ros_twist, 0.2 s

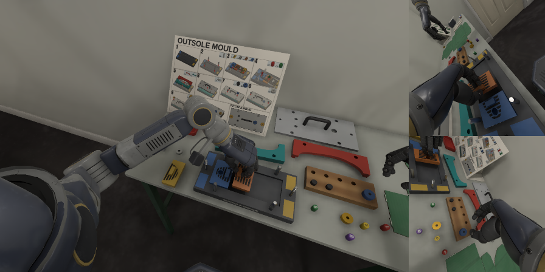R 490 -339 162, 0 0 -100, 70 71 0, 24, tips 15 27 124, 24 66 126, 6 66 125, -10 40 66, -21 39 59. L 429 30 78, 8 -6 -99, 0 100 -6, 7, tips 15 -37 123, 23 -59 124, 6 -59 124, -10 -43 56, -22 -42 51. Base. Camera 106 24 607, 60 22 -77, 34 -94 0

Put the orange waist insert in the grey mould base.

right_twist: {linear: {x: 0.000, y: 0.000, z: 0.000}, angular: {x: 0.00, y: 0.00, z: 0.00}}
right_gripper: {position: 0.024}
right_thumb: {thumb_x: 0.000, thumb_y: 0.000, thumb_z: 0.000}
right_index: {index_x: 0.000, index_y: 0.000, index_z: 0.000}
right_middle: {middle_x: 0.000, middle_y: 0.000, middle_z: 0.000}
right_ring: {ring_x: 0.000, ring_y: 0.000, ring_z: 0.000}
right_little: {little_x: 0.000, little_y: 0.000, little_z: 0.000}
left_twist: {linear: {x: -0.001, y: -0.004, z: -0.023}, angular: {x: 0.00, y: 0.00, z: 0.00}}
left_gripper: {position: 0.000}
left_thumb: {thumb_x: 0.000, thumb_y: 0.000, thumb_z: 0.000}
left_index: {index_x: 0.000, index_y: 0.000, index_z: 0.000}
left_middle: {middle_x: 0.000, middle_y: 0.000, middle_z: 0.000}
left_ring: {ring_x: 0.000, ring_y: 0.000, ring_z: 0.000}
left_little: {little_x: 0.000, little_y: 0.000, little_z: 0.000}
cmd_vel: {linear: {x: 0.000, y: 0.000}, angular: {z: 0.00}}
